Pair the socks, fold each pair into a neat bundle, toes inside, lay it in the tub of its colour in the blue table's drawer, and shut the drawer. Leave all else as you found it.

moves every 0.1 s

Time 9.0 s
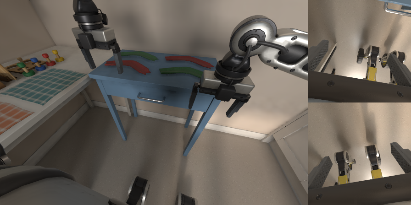C544 R548568309500600500595500469110e607528270 L457548342500600500595500469110e405488292 E518545

hold
R500498500 L500498500
R500493500e500493500 L500493500e500493500
R500486500e500485500 L500486500e500485500
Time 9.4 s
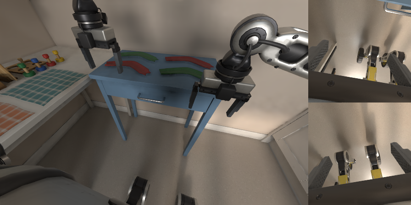C544 R548568309500600500595500469110e606529269 L457548342500600500595500469110e405489292 E518545

R500479500e500480500 L500479500e500480500
R500475500e500477500 L500475500e500478499
R500475500e500477500 L500475500e500478499
R500478500e500479500 L500478500e500479500
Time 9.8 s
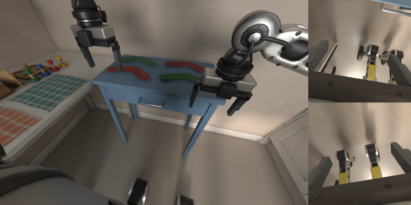C544 R548566309500600500595500469110e606528270 L457546342500600500595500469110e405489292 E518545

R500480500e500480500 L500480500e500479500
R500479500e500479500 L500479500e500479500
R500479500e500479500 L500479500e500479500
R500480500e500479500 L500480500e500479500
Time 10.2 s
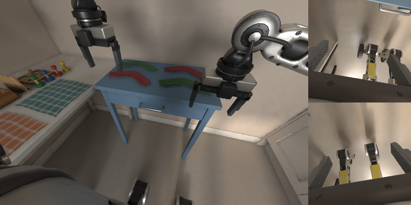C544 R548566309500600500595500469110e606528270 L457546342500600500595500469110e405489292 E518545

R500480500e500479500 L500480500e500479500
R500479500e500479500 L500479500e500479500
R500479500e500479500 L500478500e500479500
R500481500e500480500 L500480500e500479500
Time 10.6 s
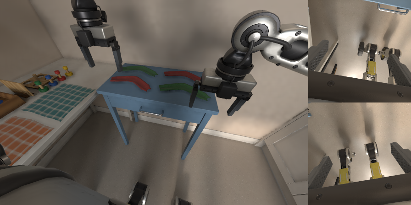C544 R548567309500600500595500469110e606528270 L457546342500600500595500469110e405489292 E518545

R500485500e501482500 L500486500e499481501
R500492500e501489499 L500493500e499488501
hold
hold
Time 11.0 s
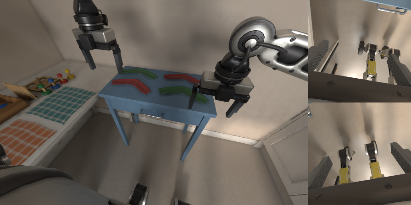C544 R548569309500600500595500469110e607528270 L457549342500600500595500469110e405489292 E518545

R500499500
hold
hold
B501500504
B503500516
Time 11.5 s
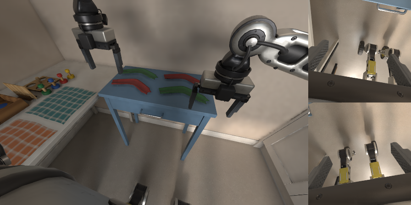C544 R548568309500600500595500469110e606528270 L457548342500600500595500469110e405489292 E518545

B506500532
R499500501 L499500500 B508500547
B510501558
R499500500 L499500500 B512501566
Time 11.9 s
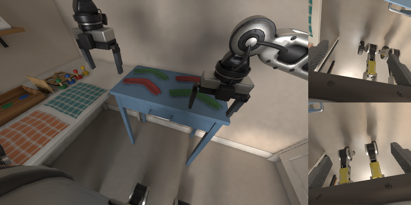C544 R548568309500600500595500469110e606528270 L457548342500600500595500469110e405489292 E518545

L499500500 B513501571
L499500500 B513501571
B512501567
B510500559
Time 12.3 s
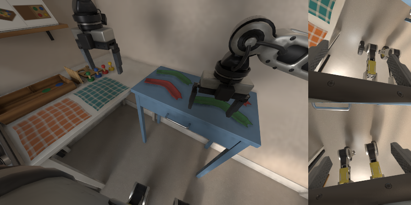C544 R548568309500600500595500469110e606528270 L457548342500600500595500469110e405489292 E518545

B508500548
B506500534
L501500500 B504500518
R501500500 B504500505
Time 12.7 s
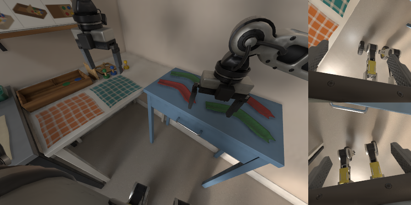C544 R548568309500600500595500469110e606528270 L457548342500600500595500469110e405489292 E518545

L502499500 B512500500
R501500500 B525500499
B539500500
B550500500
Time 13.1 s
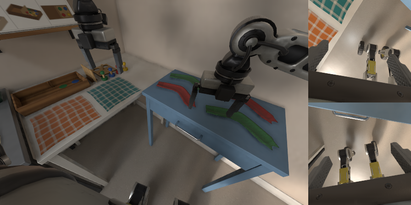C544 R548568309500600500595500469110e607528270 L457548342500600500595500469110e405489292 E518545

B558500500
B562500500
B563500500
B560500500
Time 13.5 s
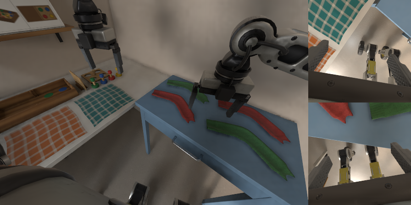C544 R548568309500600500595500469110e607528269 L457548342500600500595500469110e405488292 E518545

B555500500
B547500500
B536500500
B523500500
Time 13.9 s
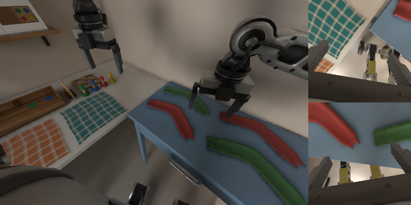C544 R548568308500600500595500469110e606528269 L457548342500600500595500469110e405488292 E518545

B510500499
B503500492
B503500478
R501500500 L501500500 B506500461
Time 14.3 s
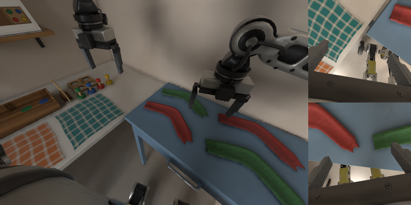C544 R548568309500600500595500469110e607528270 L457548342500600500595500469110e405489293 E518545

L502501502 B509500447
B512499438
R501500499 L501500500 B513499433
B513499432
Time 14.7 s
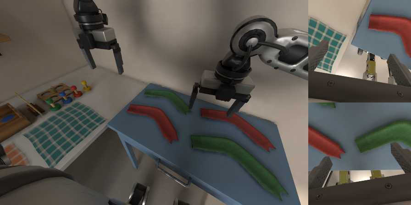C544 R548568308500600500595500469110e607528269 L458548342500600500595500469110e405488292 E518545

B511500436
B509500445
R499500500 B507500458
B505500473
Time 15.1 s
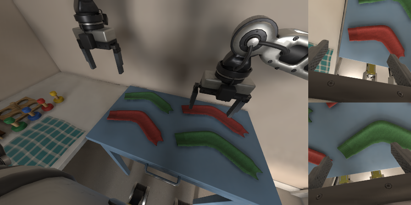C544 R548568308500600500595500469110e607528269 L458548342500600500595500469110e405488292 E518545

L499500500
R498500500 L498500499
hold
hold
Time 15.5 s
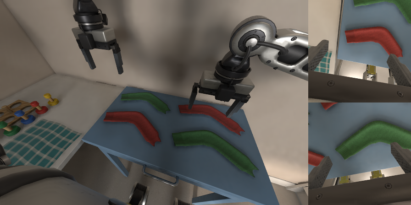C544 R548568308500600500595500469110e607528270 L457548342500600500595500469110e405488292 E518545

R501500501
hold
hold
hold
E490502
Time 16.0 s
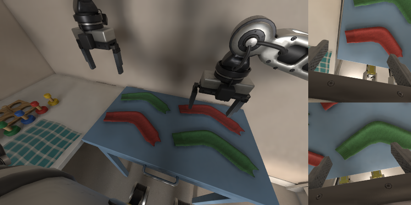C544 R548568309500600500595500469110e606528270 L457548342500600500595500469110e405488292 E518545

E467506
E443511
E432513
E444510
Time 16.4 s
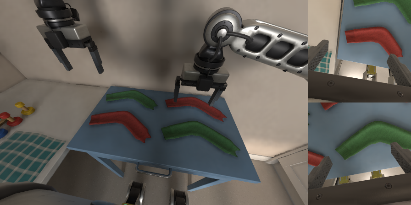C546 R532568316500600500599500487110e597527289 L437547332500600500599500487110e395488274 E507547

hold
hold
hold
hold
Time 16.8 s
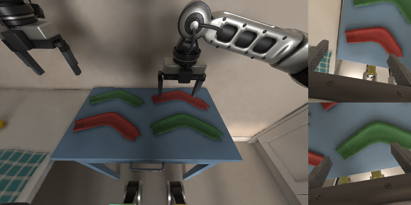C547 R522567320500600500600500499110e590527300 L426547324500600500600500499110e391487261 E500548

hold
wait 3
L498499499
L495497499501499499500
L491495498502497498500
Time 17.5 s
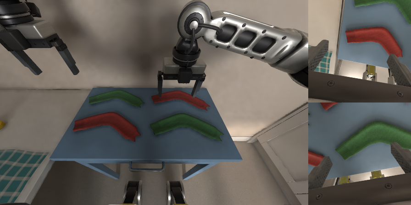C547 R522567320500600500600500499110e590527300 L425546324501600501600499500110e390488260 E500548

L488494496502496498500
L486493495503496497500
L484492494503496496500e489506482
L482492493503495495500e489508480
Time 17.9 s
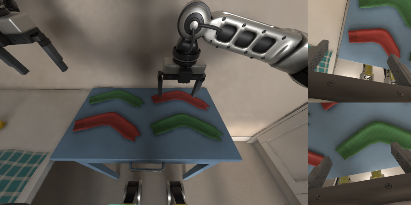C547 R522567320500600500600500499110e590527300 L418543322506600505600493506110e386491254 E500548

L482493492504495495500e487512479
L482494491504495494500e485517478
L483495490504495492500e485520478
L485497490504496491500e485525479
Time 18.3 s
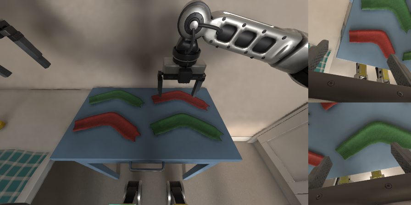C547 R522567320500600500600500499110e590527300 L411541318516598513597482513110e379498245 E500548

L489499490505497490500e485531481
L492500491505498489500e486535483
L496502493505500488500e489536489
L502503496505502488500e491538494
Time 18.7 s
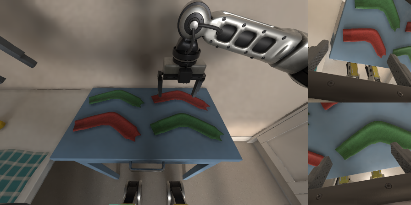C547 R522567320500600500600500499110e590527300 L408541314533592520593464512110e373512238 E500548

L508504498505504488500e493541500
L514503500505506488500e496541506
L520502503506508488500e499541514
L528506507504508487500e503540522
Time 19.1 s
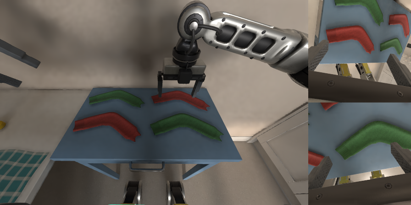C547 R522568320500600500600500499110e590527300 L413542314549584524586449502110e372531240 E500548

L539522513496503486500e507541528
L545541515486497486500e509536527
L543547514483494490500e511528526
L535543512484494496500e511521524
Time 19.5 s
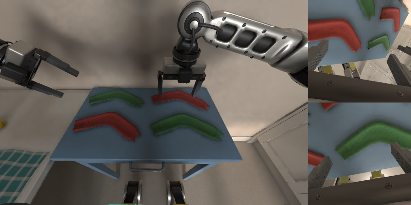C547 R522567320500600500600500499110e590527300 L433558321564576511575435514110e375546252 E500548

L530538511486495501500e511515524
L528535510487496504500e512510526
L525530510490498507500e513507527
L521522510493500510500e514502529
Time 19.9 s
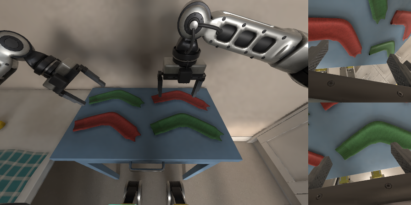C547 R522567320500600500600500499110e590527300 L445573325557582500579445528110e381551263 E500548

L517516511496501513500e514497529
L514512511498502514500e514493528
L511510512499502515500e514490527
L508508511500501515500e514488525
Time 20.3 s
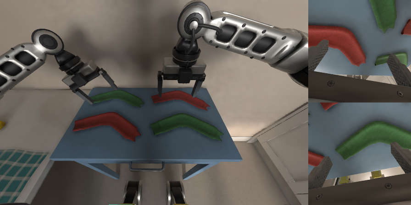C547 R522567320500600500600500499110e590527300 L451578330538592495589464527110e387548276 E500548

L506505511501500515500e513486522
L504502510502500514500e513486520
L503501510502500513500e512488517
L501500509502500512500e511487515
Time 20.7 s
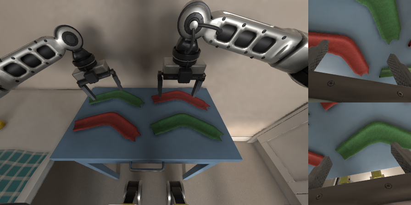C547 R522567320500600500600500499110e590527300 L452579334519598497595483527110e393543285 E500548

L500499509502499510500e509488512
L500498507503499508500e508492509
L499498505502500507500e506492507
L499499504502500505500
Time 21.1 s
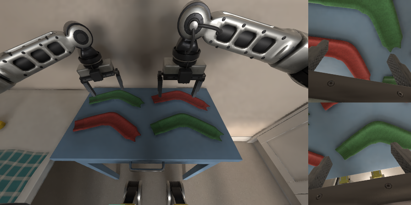C547 R522567320500600500600500499110e590527300 L452578337508600501596493527110e396539289 E500548

L500499503501500503500
hold
L500500500
hold
hold
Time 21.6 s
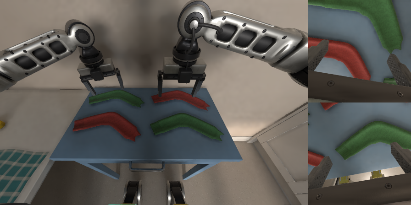C547 R522567320500600500600500499110e590527300 L452578338505600501596495527110e397538290 E500548

R507503502500503500495 L507501501500500500494
R515507504500506500482 L516503503500500500479
R527512508500511501500 L529505505
R536515511501515502485 L539507507500500500483
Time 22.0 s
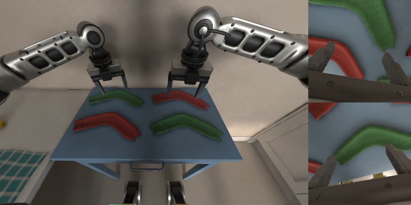C547 R531571322499600500599501487079e595529297 L461579339505600501596495527075e402539293 E500548

R543518512501517502500 L545508508
R545519512500517501485 L547509508500499500483
R545520512500518501500 L548509508e537501518
R545519513501518501486 L548509509501500499484e538499516
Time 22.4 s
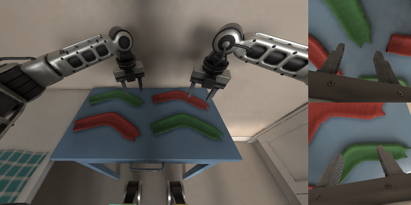C547 R550579327497600501592503461049e609533287 L481583343505600501596495528042e417540302 E500548

R545519513501518501500 L547508509
R542520513501517501493 L545510509500500500492
R534522513500514501500 L536514509500500500500
R524524513500510501500 L525518510
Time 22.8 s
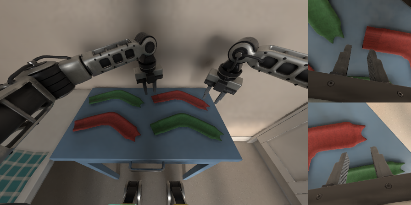C547 R566588333496600502581505441041e616536278 L498588347505600501596495528031e434541307 E500548

R513526513500505500500 L513523511
R505525512 L505525511
R500519509 L500520509
R499513505501500500500 L499512506
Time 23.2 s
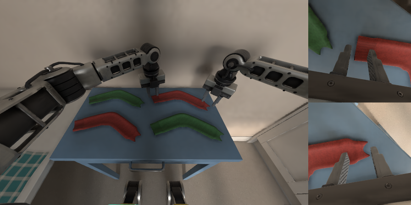C547 R569598337496600503579505439041e615540278 L501598351505600501596495528031e440545307 E500548

R500506502 L500506502
hold
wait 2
R500501500 L500501500
R500503499 L500503499
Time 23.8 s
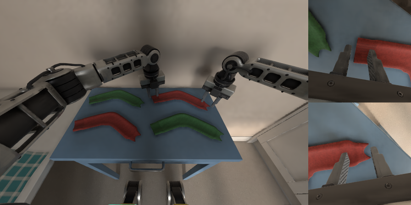C547 R569599338496600503579505439041e615541279 L501599351505600501596495528031e441546307 E500548

R500505499 L501504499
R500505499 L501505499
R500505499 L501505498
R500504499 L501505498
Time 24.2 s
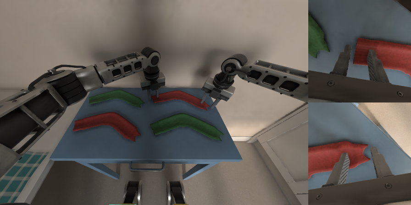C547 R569601337496600503579505439041e615541278 L501600351505600501596495528031e441547306 E500548

R500504499 L501505498
R500505499 L501505498
R500505499 L501505499
R500505499 L501505500
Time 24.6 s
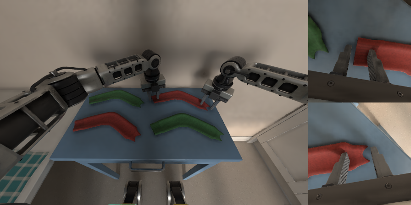C547 R569603337496600503579505439041e615542278 L502603350505600501596495528031e441548306 E500548

R500505500 L500505500
R500505500 L500505500
R500506500 L500506500
R500508500 L500508500
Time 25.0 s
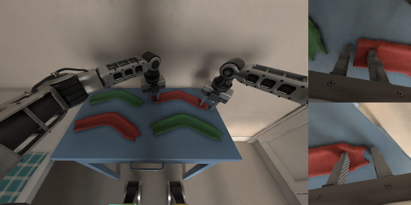C547 R569604337496600504579505439041e615543278 L502604350505600502596494528031e441549306 E500548

R500500500 L500500500
hold
hold
R500500500
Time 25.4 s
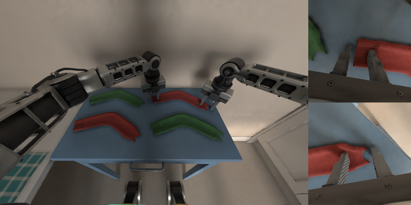C547 R569604337496600503579505439041e615542278 L502604350505600501596495528031e441549306 E500548

hold
hold
R500502501 L500502500
R500503501500500500486 L500503500500500500490
R499503502 L502503500
